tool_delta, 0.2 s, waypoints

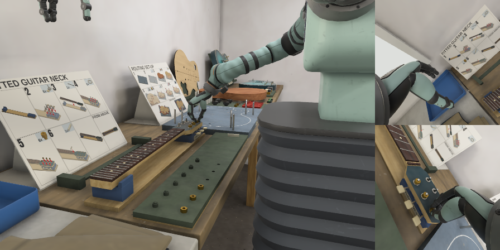R 38 271 1196, 1 100 0, -100 1 -1, 0, tips 11 34 103, 20 47 105, 5 44 103. L -227 -60 633, 0 100 0, 94 0 -34, 70, tips 12 2 105, 18 -80 105, 3 -81 105. Base. Camera 329, 0 24 97, 100 0 0

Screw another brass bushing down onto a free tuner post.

R501500499499501593500t502507498i499495498m500497500 L500501499500501500500t500499500i500500500m500500500 B500500500
